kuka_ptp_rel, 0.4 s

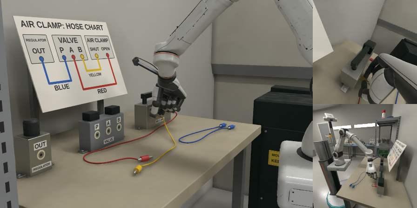R joints 17 26 106 -65 44 111, 641 -282 41, 27 3 -96, -6 -100 -5, 0, tips 25 50 154, 26 79 157, 9 64 89, -14 62 79, -31 60 72. Torso joints 497. Base. Camera 190 891 338, 35 -92 -19, -93 -36 0

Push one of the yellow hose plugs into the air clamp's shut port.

PTP_REL {A1 -0.27, A2 0.95, A3 -1.38, A4 0.06, A5 1.09, A6 -0.11}
GRIP(0.0)
SET_index({index_x 0.3, index_y -1.0, index_z -0.6})
SET_base({forward -0.4, left -0.2, turn_left -0.03})
